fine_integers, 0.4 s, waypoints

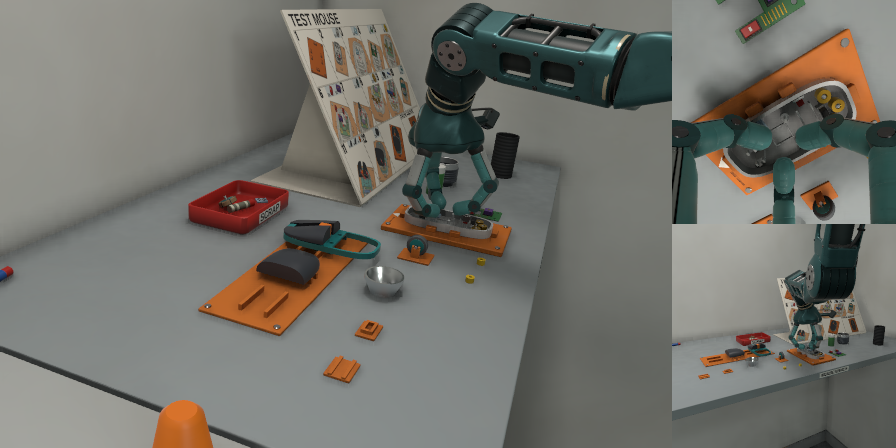R 237 -359 24, -10 9 -99, 17 98 7, 24, tips 0 -20 136, 17 10 137, -19 11 136. Base. Camera 633 317 307, -31 -87 -38, -95 30 8
23747,-35923,2439,-2471,-30227,-1205,2407,0,-1995,13623,1705,984,13658,-1851,1069,13643,0,0,0

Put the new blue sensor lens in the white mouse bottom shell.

23746,-35931,3130,-2468,-30224,-1219,2315,0,-2000,13611,1712,1011,13653,-1685,946,13594,-3,0,8
